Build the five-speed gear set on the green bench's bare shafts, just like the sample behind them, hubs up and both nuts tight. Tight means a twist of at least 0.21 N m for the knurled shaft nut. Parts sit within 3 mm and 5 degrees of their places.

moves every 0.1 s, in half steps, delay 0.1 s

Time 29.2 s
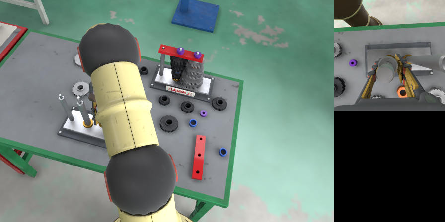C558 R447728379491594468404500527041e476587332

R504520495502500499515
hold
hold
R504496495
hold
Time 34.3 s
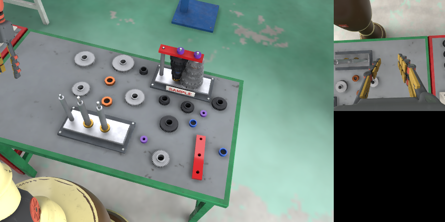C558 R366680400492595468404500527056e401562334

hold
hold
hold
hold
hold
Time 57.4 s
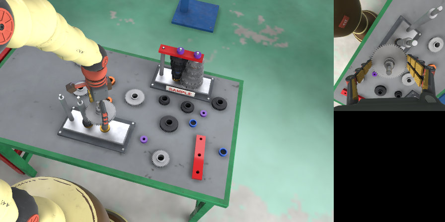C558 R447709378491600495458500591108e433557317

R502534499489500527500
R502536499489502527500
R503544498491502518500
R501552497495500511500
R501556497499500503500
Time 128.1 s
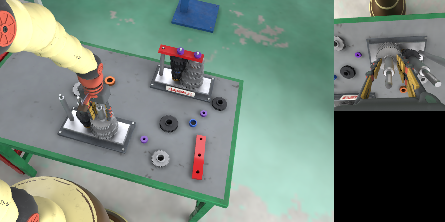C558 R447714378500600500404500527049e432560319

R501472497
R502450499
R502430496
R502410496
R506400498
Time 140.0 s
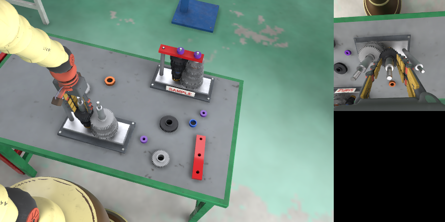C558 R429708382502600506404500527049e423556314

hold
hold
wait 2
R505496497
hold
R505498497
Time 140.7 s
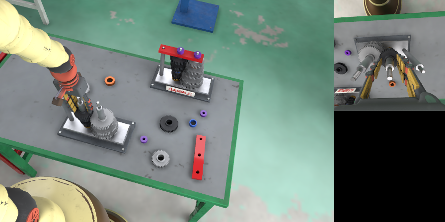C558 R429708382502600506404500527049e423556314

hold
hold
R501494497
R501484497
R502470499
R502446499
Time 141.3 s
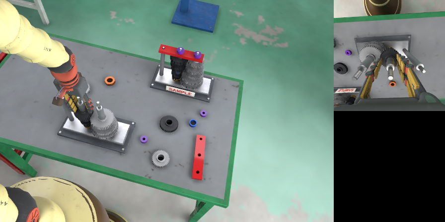C558 R430707382502600506404500527049e423556313

R500428500
R497420509500498500500
R493426522500494500500
R486456543498492501500
R480494560497490502500
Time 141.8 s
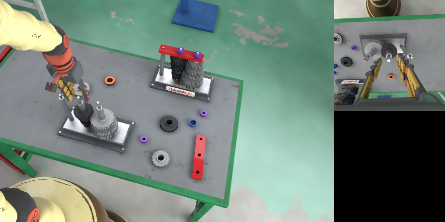C558 R429690385502600507403500525049e422550303

R477536569496488501500
R476560572497486499500
R476572567498486501500
R476576565499486503500
R476578565500486500500
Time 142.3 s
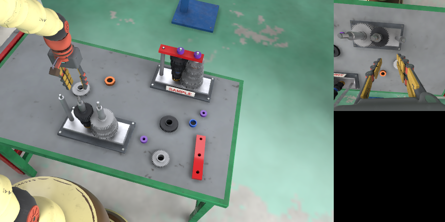C558 R422702406501600503401500512049e420562329

R477578566500488500500
R476580567501488502500
R476578565501486502500
R479570558500488500500
R483556550500490500500
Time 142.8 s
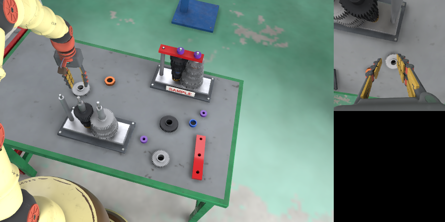C558 R416722423500600500400500501049e418578348

R488538535
R494522519503496501500
R497508507
hold
hold
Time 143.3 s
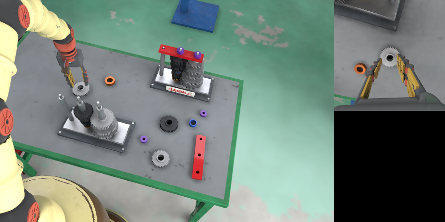C558 R412732432501600500400501496049e416589357

hold
R502506499
R500514500
R499526498
R499530498
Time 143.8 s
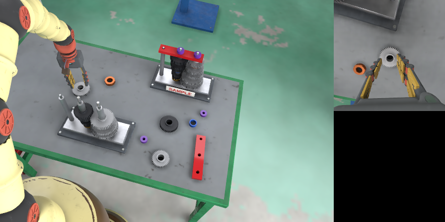C558 R412734432500600500400500496049e416590358

R501526497
R501516497
hold
R502498499
R502496499501500502476
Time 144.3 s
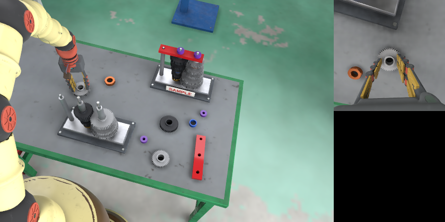C558 R412741432500600500400500496049e415594360

hold
hold
hold
hold
hold
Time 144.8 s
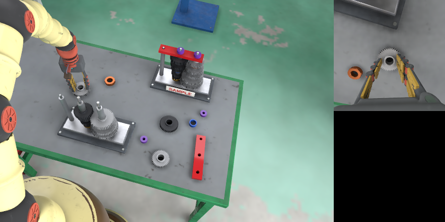C558 R412741432500600500400500496042e416594360

hold
hold
hold
hold
R502488496
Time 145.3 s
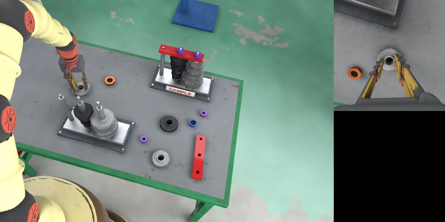C558 R412741432500600500400500496035e416594360

R504478492
R508458487500502500500
R513442479
R520424469500504500500
R526414460500506500500
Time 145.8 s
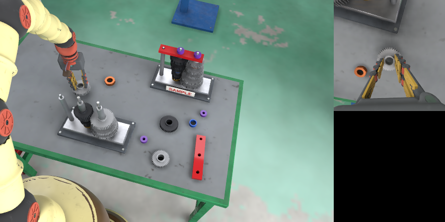C558 R414733429500600500400500497035e417588356

R533406453500508500500
R536406446499510498500
R537404444497510499500
R538404442497510499500
R539404444500510500500
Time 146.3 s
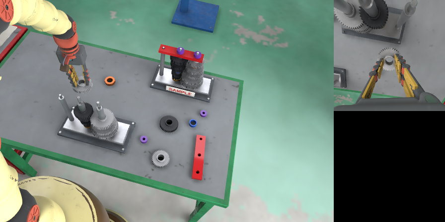C558 R423709415500600501400500505035e421569339

R538406442500510500500
R538408442497510499500
R539412440497510499500
R544426436497510499500
R546442432500512500500
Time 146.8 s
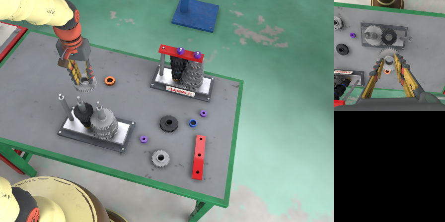C558 R434684397500600501401500515035e425552313

R546460430500512500500
R546474430497512499500
R542490437497510499500
R534500450499508498500
R524502464499506498500
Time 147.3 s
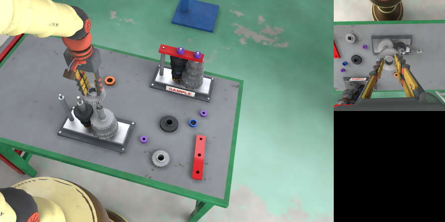C558 R444679381500600501403499524035e426547300

R515498475
R508496487500502500500
hold
hold
R501494497
R501496497
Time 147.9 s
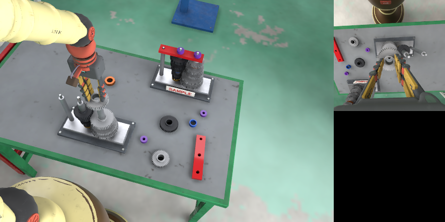C558 R447680377500600500404500527035e426547297

R502504496
R503518498
R503538501
R502552499
R502558499500500500500
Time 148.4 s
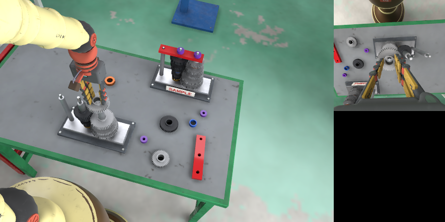C558 R447689378500600500404500527035e428550303

R501560497
R499564496
R501564494
R502546496
R501524497500500500515
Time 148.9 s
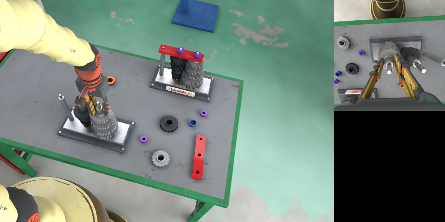C558 R447706378500600500404500527035e430555312

R499506496
hold
hold
hold
hold
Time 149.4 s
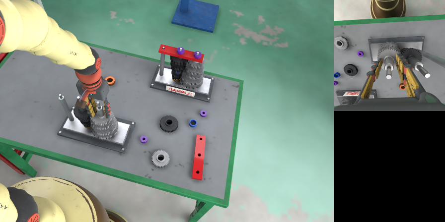C558 R447708378500600500404500527050e431557315

hold
hold
hold
R502486496
R503474498
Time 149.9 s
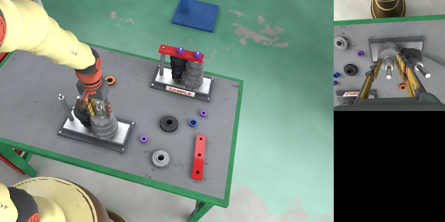C558 R447708378500600500404500527050e431557315

R502454499
R502436499
R506416498
R516406499500502500500
R531418503498506501500
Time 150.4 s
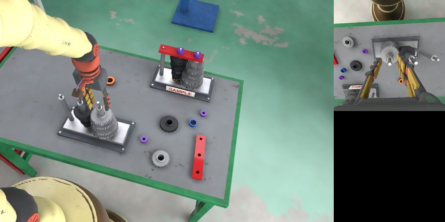C558 R448692378501600501404500527050e429551306

R545440506498508501500
R564474509498510501500
R579502509500512500500
R589530510500514500500
R592546510500514500500
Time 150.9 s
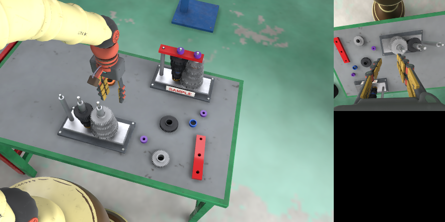C558 R464684380499600500407499536050e432549303

R593556509501514497500
R593558509501514497500
R593558509501516497500
R594558511501516497500
R593558509501514497500
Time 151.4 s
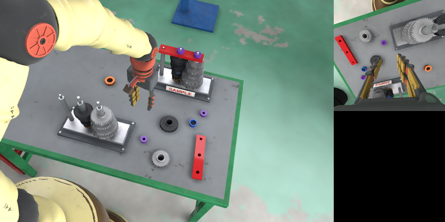C558 R490699383499600499413499549050e447558316

R592558510501514497500
R593558512503516498500
R593558512503516498500
R592558510501514497500
R592558510501514497500
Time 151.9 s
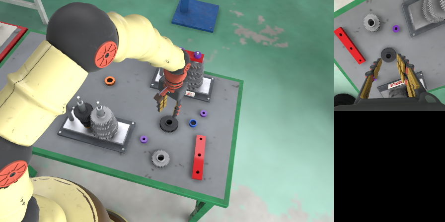C558 R516716386499600500420499560050e466573327

R590558511501514497500
R586554512501514497500
R573546511502512496500
R558536507502510496500
R538522503502508496500
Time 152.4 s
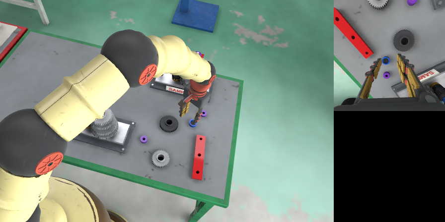C558 R539731389499600500428499570050e482590333

R521512503
R508504502
hold
hold
hold
hold
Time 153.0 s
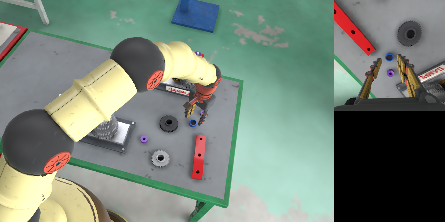C558 R543734390500600500430500571050e486595334

hold
R494496502
hold
R494496499
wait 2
R499506498
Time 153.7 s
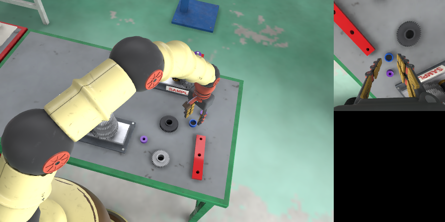C558 R543734390500600500430500571050e486595334

R499518498
R499530498
R499536498500502500500
R498532497
R499518498
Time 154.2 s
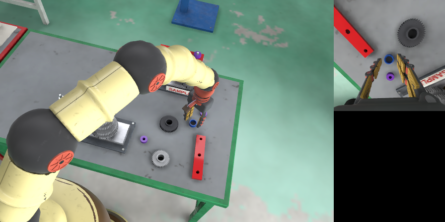C558 R543740390500600500430500572050e487600336

R496506498
R496498498
hold
R499496498500498500475
hold
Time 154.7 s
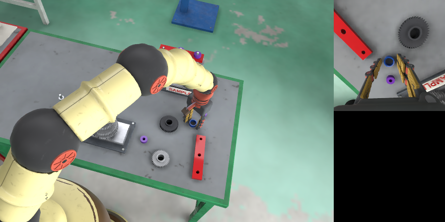C558 R543743390500600500431500572050e488601336

hold
hold
hold
R497496499
hold
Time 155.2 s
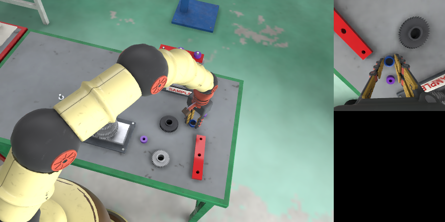C558 R543743390500600500430500571034e488602336

hold
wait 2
R496488498
R492480498
R479468497500498500500
R465460495500496500500
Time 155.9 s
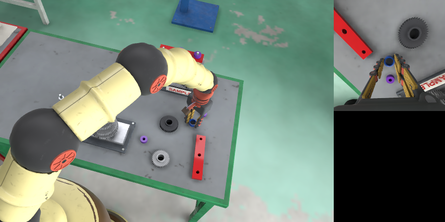C558 R543742390500600500430500571034e487600336

R451446495500494500500
R436440495500492500500
R423438494500490500500
R412438492498488501500
R407436491498488501500
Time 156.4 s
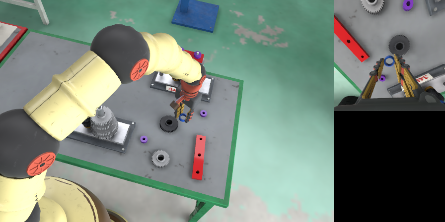C558 R526727389501600501425500566034e473582332

R405438492498488501500
R405438492499488503500
R405438492499488503500
R405438492499486503500
R402438492498486501500
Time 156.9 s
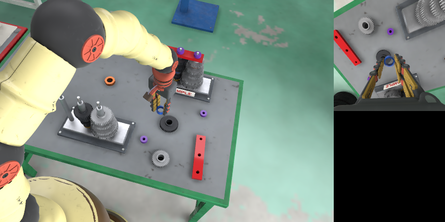C558 R502712387501600501418500558034e459569326

R405438492498488501500
R405436492499488503500
R405438492498488504500
R405438492498486504500
R405442492499486503500
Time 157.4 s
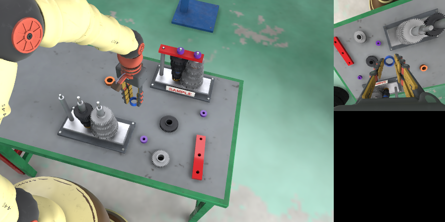C558 R476696386501600501412501548034e442556315

R405446492498488501500
R402454492498488501500
R401464493499486503500
R405478492499486503500
R412488492499488503500
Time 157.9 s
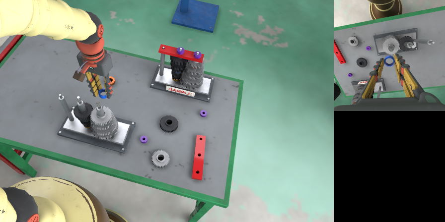C558 R449683384501600500407501536034e428549304

R425494493499490503500
R441498494499492503500
R461500495499494503500
R476500497501496502500
R491498497501498502500
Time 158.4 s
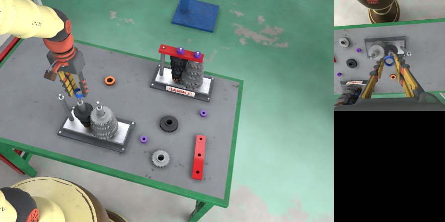C558 R430683383500600500404501527034e422548301

hold
hold
hold
hold
hold
hold
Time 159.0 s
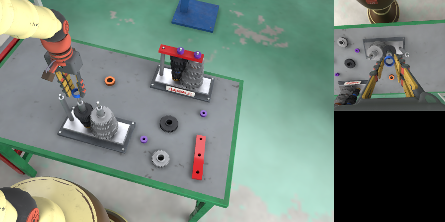C558 R429683383500600500404500527034e422548301

R505498497
hold
hold
R501496497
hold
R501500497
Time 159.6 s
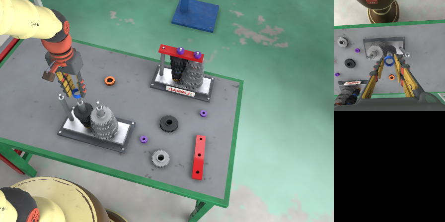C558 R429683383500600500404500527034e422548301

R502508496
R501522494
R500538493
R499552496
R501558497
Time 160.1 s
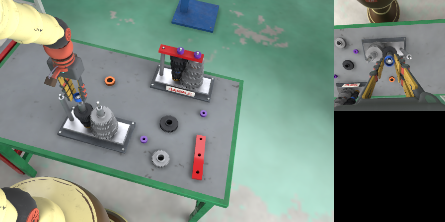C558 R429690382500600500404500527034e423550304

R501558497
R501550497
R502536496
R502522496
R501510497500500500516
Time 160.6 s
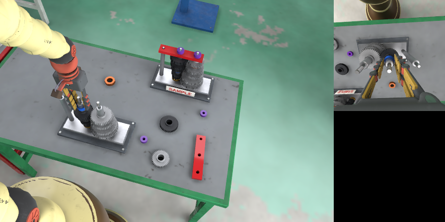C558 R429705382500600500404500527034e423556315

hold
hold
hold
hold
hold
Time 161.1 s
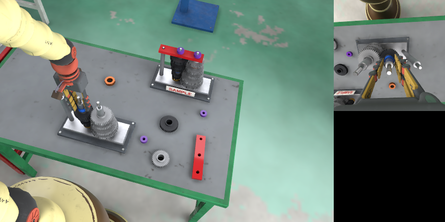C558 R429705382500600500404500527039e423556315

hold
hold
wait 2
R502486496
R502474499
R503460505
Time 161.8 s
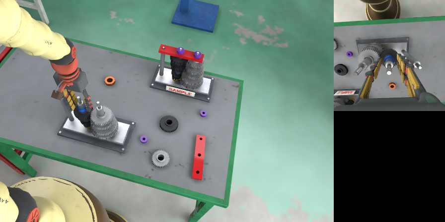C558 R429704382500600499404500527050e423555314

R505454514500498500513
R509460530
R513476544500498500500
R517504564500496500500
R521530577500496500500
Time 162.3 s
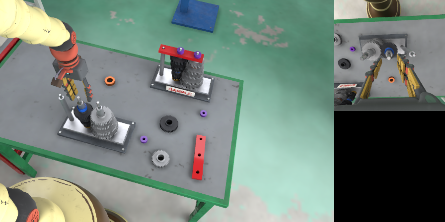C558 R430695389500600500403500526051e424554314

R522550582500496500500
R523558584503494501500
R520560583503494501500
R520560583503494501500
R521562585504494499500
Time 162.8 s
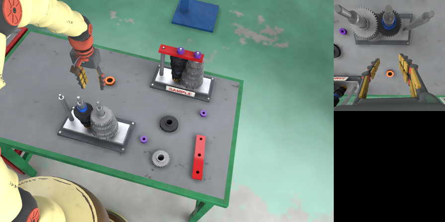C558 R436709412500600499402500521063e428567336

R523562584504496499500
R523562584502496499500
R521558580502494499500
R517550568
R516538555504496499500
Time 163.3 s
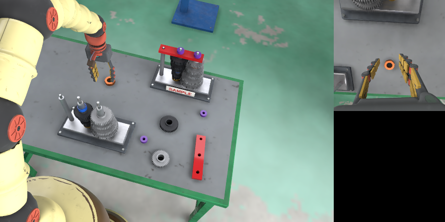C558 R442726436500600498401500516063e431588357

R510524537
R507512522
R503504508
hold
hold
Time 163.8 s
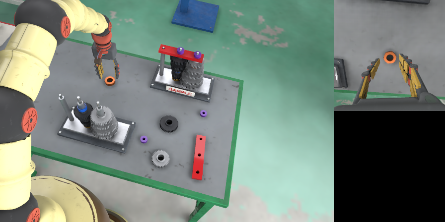C558 R445733445500600499401500514063e433598364

hold
R502506499
R500518500
R499532498
R499538498
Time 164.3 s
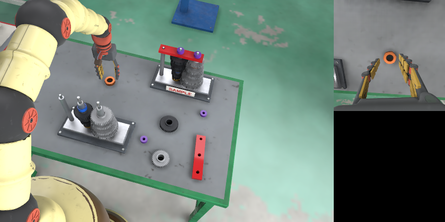C558 R444737446500600500401500514063e433601365

R501532497
R501518497
R502504499
hold
hold
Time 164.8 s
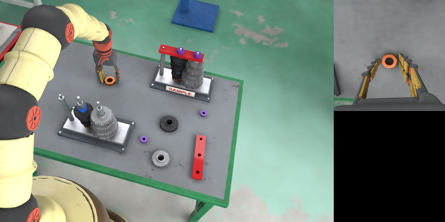C558 R444743446500600500401500514063e433605367

R501498497501500502475
hold
R502496496500500500500
R501496497
hold
